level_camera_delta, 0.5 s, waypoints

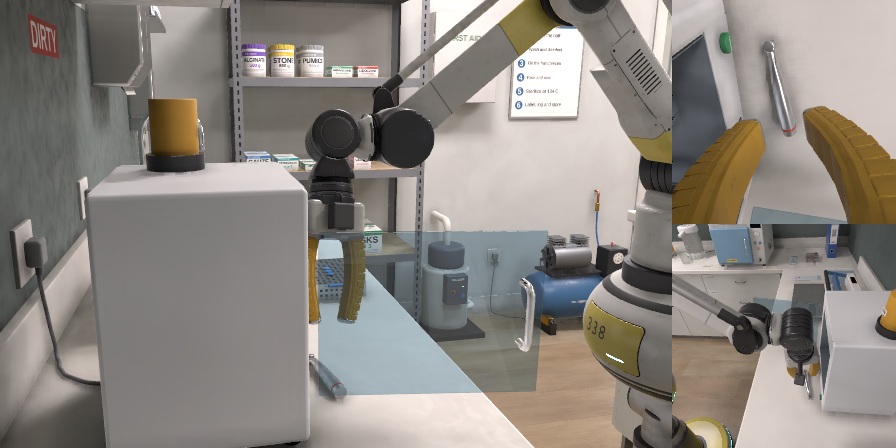R -9 314 796, -1 95 -30, 92 13 38, 34. Camera 399, 0 22 98, 100 0 0

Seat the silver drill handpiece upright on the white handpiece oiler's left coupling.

R499529490500499500496
